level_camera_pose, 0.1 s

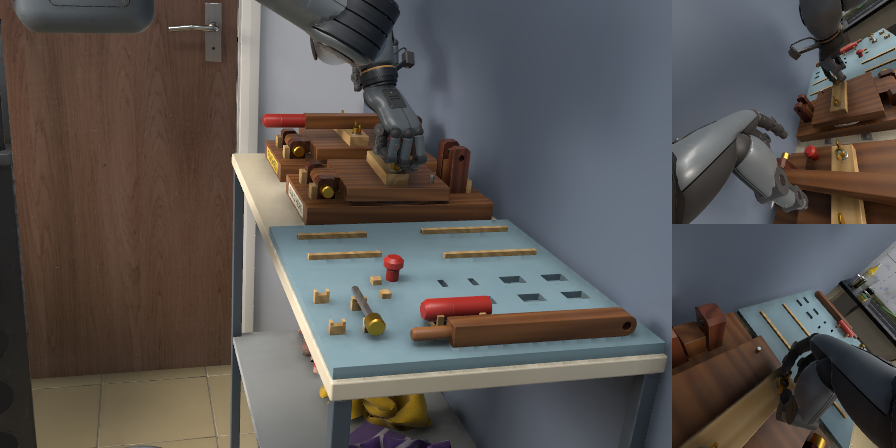R 120 353 1266, -8 99 15, 54 17 -83, 7, tips 13 30 108, 25 63 109, 6 44 75, -13 40 66. L 98 267 1583, 15 98 -14, -72 21 66, 56, tips 17 3 124, 28 -95 125, 6 -44 75, -13 -41 66. Base. Camera 1246, 2 34 94, 100 -6 0
R530588567492599515554517417007t500500500i500500500m500500500r500500500 L525567646515598486428521566056t500500500i500500500m500500500r500500500 B500500500

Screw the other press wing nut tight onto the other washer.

R530588567494599515536516408000t513504498i500497499 Lt501499500i500499500
